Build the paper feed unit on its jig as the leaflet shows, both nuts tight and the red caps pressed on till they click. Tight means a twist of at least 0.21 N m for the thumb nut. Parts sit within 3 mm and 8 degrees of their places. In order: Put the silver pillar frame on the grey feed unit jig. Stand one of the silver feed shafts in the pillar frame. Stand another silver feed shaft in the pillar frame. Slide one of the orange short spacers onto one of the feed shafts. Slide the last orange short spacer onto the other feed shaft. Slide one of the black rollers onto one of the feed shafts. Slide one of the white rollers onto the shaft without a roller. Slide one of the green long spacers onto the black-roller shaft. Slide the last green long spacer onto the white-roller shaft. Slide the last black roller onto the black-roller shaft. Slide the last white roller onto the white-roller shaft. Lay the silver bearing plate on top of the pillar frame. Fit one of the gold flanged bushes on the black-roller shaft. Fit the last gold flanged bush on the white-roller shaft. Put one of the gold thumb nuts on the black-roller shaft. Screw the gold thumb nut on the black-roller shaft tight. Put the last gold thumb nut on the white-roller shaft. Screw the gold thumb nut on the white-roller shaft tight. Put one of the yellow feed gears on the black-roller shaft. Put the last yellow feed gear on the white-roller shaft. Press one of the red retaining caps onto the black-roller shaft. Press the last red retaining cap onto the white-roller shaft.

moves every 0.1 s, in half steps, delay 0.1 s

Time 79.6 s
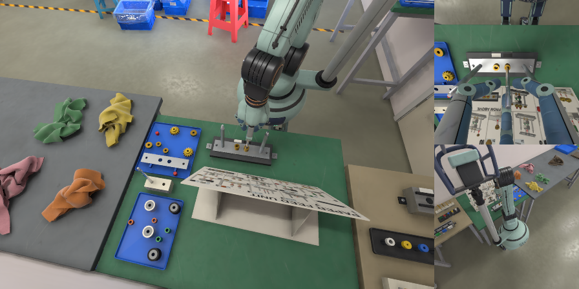C562 R524643338500600499577499436024t500480647i518510646m483510646e563530397

R488426496t500497500i502501500m498502500
R461438482
R433454469m498501500
R412472464
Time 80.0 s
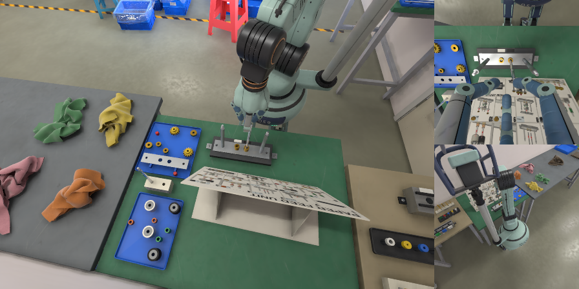C562 R519628336500600498577499436028t500478647i519511646m481511646e567530402

R400486468
R395498474
R396508477
R393516475502502501500
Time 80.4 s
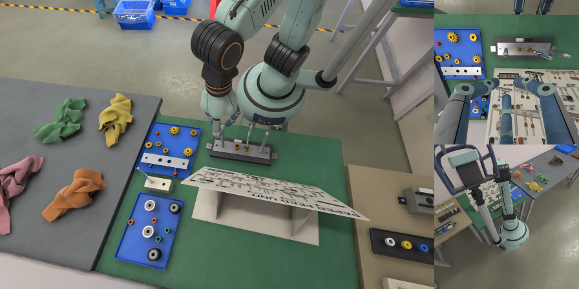C562 R497625329501600499577499436029t500477647i520511646m480511647e558531387

R390518468
R392518462
R395518457
R400518451
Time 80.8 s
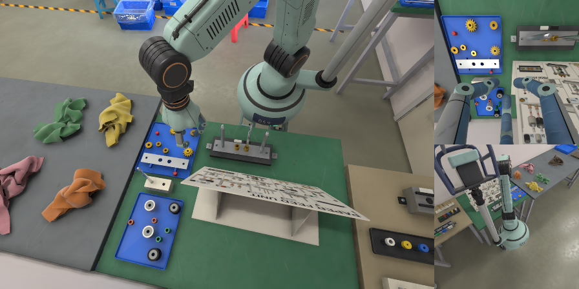C562 R474628322501600500576499435029t500477647i520511646m480511647e541536374

R401518446
R404518441
R409516442
R416516449
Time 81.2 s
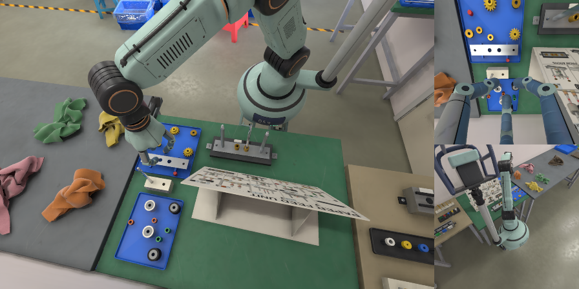C562 R453631310501600500576499435029t500477647i520511646m480511647e522548362

R430516460
R455512473
R474508484
R489506492
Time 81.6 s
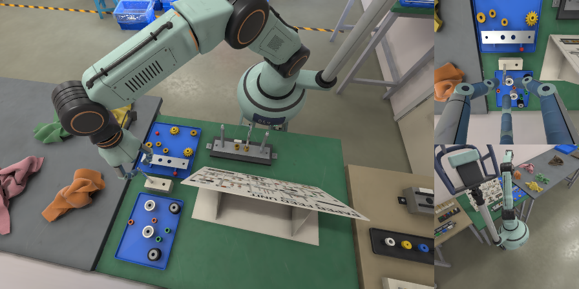C562 R439634303501600500576499435029t500477647i520511646m480511647e509561355

hold
hold
R500500500
hold
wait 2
